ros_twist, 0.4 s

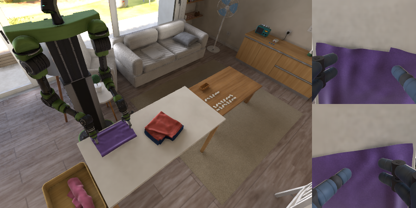R 374 -111 829, -2 0 -100, -100 4 2, 39, tips 0 -27 146, 12 29 147, -12 29 147. L 381 199 830, -3 0 -100, 100 3 -3, 80, tips 0 50 145, 12 -47 147, -12 -47 147. Base. Camera 1217 -205 2140, -49 45 -75, 62 78 5

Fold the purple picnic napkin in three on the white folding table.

right_twist: {linear: {x: 0.022, y: -0.003, z: 0.014}, angular: {x: 0.00, y: 0.00, z: 0.00}}
right_gripper: {position: 0.037}
right_thumb: {thumb_x: 0.000, thumb_y: -0.009, thumb_z: 0.002}
right_index: {index_x: 0.000, index_y: -0.015, index_z: 0.000}
right_middle: {middle_x: 0.000, middle_y: -0.013, middle_z: 0.000}
left_twist: {linear: {x: 0.012, y: 0.003, z: 0.014}, angular: {x: 0.00, y: -0.01, z: -0.03}}
left_gripper: {position: 0.045}
left_thumb: {thumb_x: 0.000, thumb_y: -0.033, thumb_z: 0.001}
left_index: {index_x: 0.000, index_y: 0.034, index_z: 0.000}
left_middle: {middle_x: 0.000, middle_y: 0.033, middle_z: 0.000}
cmd_vel: {linear: {x: 0.000, y: 0.000}, angular: {z: 0.000}}
